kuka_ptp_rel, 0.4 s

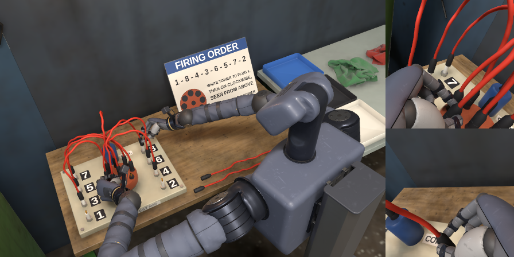R joints 72 7 -97 51 58 -11 95, 717 112 109, 8 82 -56, 99 -12 -4, 4, tips 16 33 124, 16 59 125, 6 45 62, -10 44 56, -22 42 51. L joints 43 70 -69 111 -4 -42 154, 597 318 136, 65 -53 -54, -64 -77 -3, 4, tips 17 -33 124, 18 -60 126, 7 -45 62, -10 -43 55, -22 -42 51. Torso joints 681. Base. Camera -308 571 1218, 59 -41 -70, -62 -78 -6

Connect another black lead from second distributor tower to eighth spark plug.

R: PTP_REL {A1 0.02, A2 -1.70, A3 -3.56, A4 -3.28, A5 5.28, A6 2.75, A7 -2.65}
R: GRIP(0.0)
R: SET_thumb({thumb_x 2.3, thumb_y 15.8, thumb_z -12.1})
R: SET_index({index_x 3.5, index_y -14.3, index_z -12.4})
L: PTP_REL {A1 -1.05, A2 -1.11, A3 0.08, A4 -1.92, A5 -1.58, A6 0.98, A7 0.94}
L: GRIP(0.0)
L: SET_thumb({thumb_x 2.4, thumb_y -14.6, thumb_z -10.7})
L: SET_index({index_x 4.2, index_y 16.3, index_z -13.8})
